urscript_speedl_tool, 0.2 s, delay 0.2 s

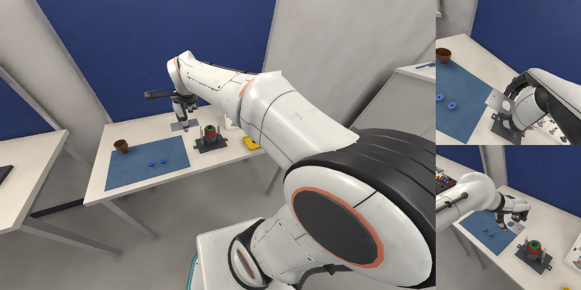R -152 401 530, 0 100 0, -35 0 94, 48, tips 22 32 176, 33 101 178, 9 101 178, -14 60 80, -31 59 72. Camera 592, 0 72 70, 100 0 0

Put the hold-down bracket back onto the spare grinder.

speedl(in_tool([-0.163, 0.014, 0.002, 0.00, 0.00, 0.00]), a=5)
rq_move(192)
set_thumb([0.000, 0.000, 0.000])
set_index([0.000, 0.000, 0.000])
set_middle([0.000, 0.000, 0.000])
set_ring([0.000, 0.000, 0.000])
set_little([0.000, 0.000, 0.000])
